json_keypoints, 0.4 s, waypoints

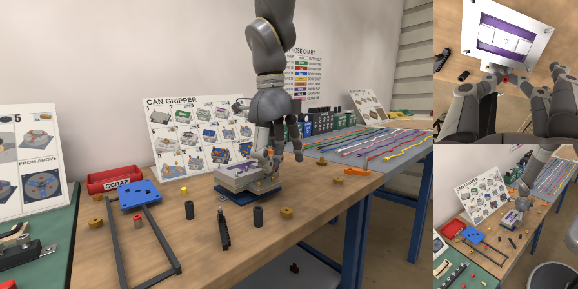R 477 7 85, 2 -4 -100, 30 -95 5, 8, tips 0 -18 175, 30 97 176, 0 13 178, -30 95 176. Base. Camera 153 340 241, 85 -48 -22, -50 -86 -6
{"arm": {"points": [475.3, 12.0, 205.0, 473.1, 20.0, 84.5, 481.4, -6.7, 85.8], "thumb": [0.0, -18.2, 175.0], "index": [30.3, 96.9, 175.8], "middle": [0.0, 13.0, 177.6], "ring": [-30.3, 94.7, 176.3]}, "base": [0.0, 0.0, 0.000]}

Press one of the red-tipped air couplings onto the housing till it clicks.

{"arm": {"points": [475.8, 11.2, 199.2, 474.0, 14.7, 78.9, 479.9, -4.3, 79.9], "thumb": [0.0, -1.1, 167.8], "index": [30.3, 96.5, 176.0], "middle": [0.0, -14.1, 164.2], "ring": [-30.3, 94.6, 176.4]}}
